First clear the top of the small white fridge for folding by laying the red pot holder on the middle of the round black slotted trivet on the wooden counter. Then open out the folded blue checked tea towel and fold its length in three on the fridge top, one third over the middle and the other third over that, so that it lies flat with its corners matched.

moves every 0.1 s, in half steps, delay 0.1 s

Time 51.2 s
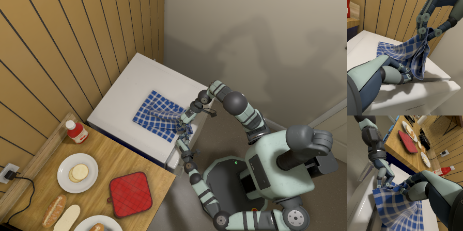C567 R537819376500600500419500441000t515541601i517553606m503550605r489546602e574721358 L539845369542531585590500456000t512466605i518458605m502458606r489462602e575813257

hold
Lt502476490
Rt501514493
R502496499t500509496i500486495m501495498
R502494499t499505498i500488496m501496498
Rt499502499i500490497m501497498r500499500
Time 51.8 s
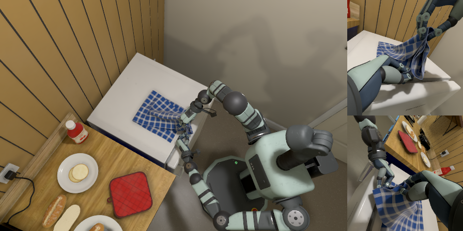C567 R537819376500600500419500441000t515541601i518553606m503550605r489546602e574721358 L539845369542531585590500456000t513466605i519458606m502458606r489462602e575813257

Rt499501500i499491498m500497499
Rt499500500i499493498m500498499
Rt499500500
Rt499501500
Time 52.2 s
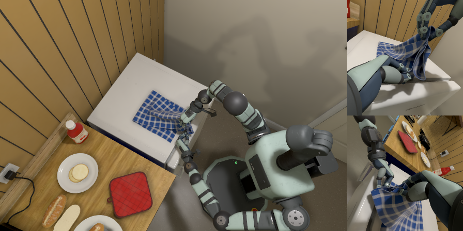C567 R537818376500600500419500441000t514538602i518551606m503549605r489545602e574721358 L539845369542531585590500456000t513466605i519458606m502458606r489462602e575813257

Rt499501500i500496499m500499500
Rt499501500
hold
Rr500499500 L497498490t503470485i497518491m502510495
